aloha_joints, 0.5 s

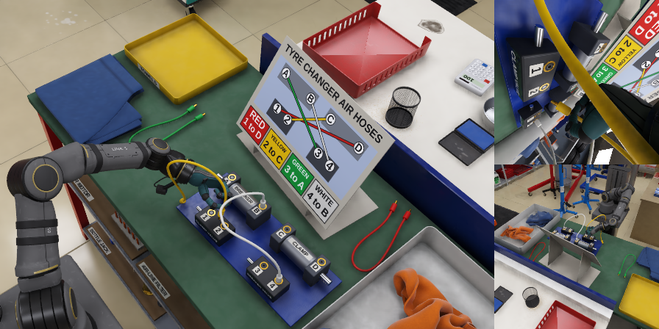R joints 114 -50 126 96 -41 51 19, 523 9 120, -13 -96 -24, 96 -6 -28, 0, tips 15 30 91, 16 44 92, 5 38 53. Torso joints 532. Base. Camera 36 -594 1315, 41 45 -80, 77 -63 4
[1.983, -0.871, 2.199, 1.677, -0.712, 0.886, 0.324, 0.00, 0.015, 0.030, 0.091, 0.016, 0.044, 0.092, 0.005, 0.038, 0.053, 0.532, 0.000, 0.000, 0.000]

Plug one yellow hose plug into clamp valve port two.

[1.923, -0.983, 2.117, 1.728, -0.716, 0.821, 0.588, 0.01, 0.015, 0.037, 0.088, 0.018, 0.037, 0.088, 0.005, 0.038, 0.053, 0.532, 0.000, 0.000, 0.000]
